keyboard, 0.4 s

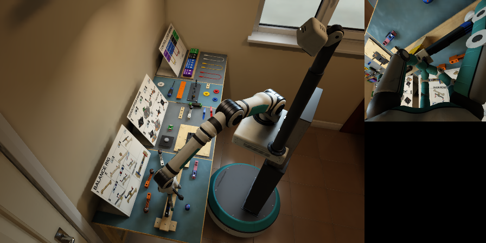R -53 1230 610, 8 94 32, -98 2 19, 1, tips 0 -7 128, 112 -36 130, 6 7 130, -6 7 130, -106 -35 135. Base. Camera 1378, 1 76 65, 100 -1 0

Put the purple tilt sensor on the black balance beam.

> d1 f3 w2 x1
